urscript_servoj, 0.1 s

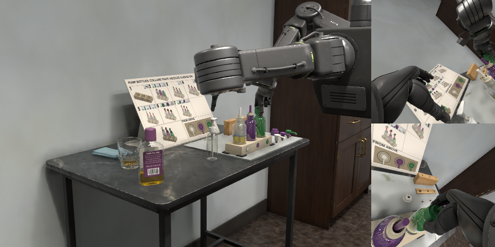R joints 120 20 -132 124 77 -81 149, 442 -128 134, 0 0 -100, 65 -76 0, 25, tips 13 20 105, 20 58 106, 5 57 105, -8 34 56, -18 33 50. L joints 80 76 -95 134 6 -17 76, 476 136 220, 47 -43 -77, -57 51 -64, 80, tips 13 7 104, 18 -86 105, 3 -85 106, -11 -86 103, -24 -86 87. Torso joints 653. Base. Camera -310 1153 397, 65 -73 -20, -75 -66 -1
servoj([2.0917, 0.3405, -2.2995, 2.1582, 1.3390, -1.4080, 2.6068]) # right
rq_move(177) # right
set_thumb([0.013, 0.020, 0.105]) # right
set_index([0.020, 0.058, 0.106]) # right
set_middle([0.005, 0.057, 0.105]) # right
set_ring([-0.008, 0.034, 0.056]) # right
set_little([-0.018, 0.033, 0.050]) # right
servoj([1.4018, 1.3269, -1.6514, 2.3413, 0.0993, -0.3048, 1.3276]) # left
rq_move(2) # left
set_thumb([0.013, 0.007, 0.104]) # left
set_index([0.018, -0.086, 0.105]) # left
set_middle([0.003, -0.085, 0.106]) # left
set_ring([-0.011, -0.086, 0.103]) # left
set_little([-0.024, -0.086, 0.087]) # left
set_torso([0.653])
set_base([0.000, 0.000, 0.0000])

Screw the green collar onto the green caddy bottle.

servoj([2.0924, 0.3338, -2.2999, 2.1534, 1.3458, -1.4114, 2.6095]) # right
rq_move(189) # right
set_thumb([0.012, 0.023, 0.105]) # right
set_index([0.020, 0.057, 0.106]) # right
set_middle([0.005, 0.056, 0.105]) # right
servoj([1.3965, 1.3286, -1.6476, 2.3403, 0.0925, -0.3013, 1.3331]) # left
set_thumb([0.013, 0.007, 0.105]) # left
set_middle([0.004, -0.086, 0.106]) # left
set_ring([-0.011, -0.086, 0.102]) # left
set_little([-0.023, -0.086, 0.087]) # left
set_base([0.000, 0.000, 0.0003])
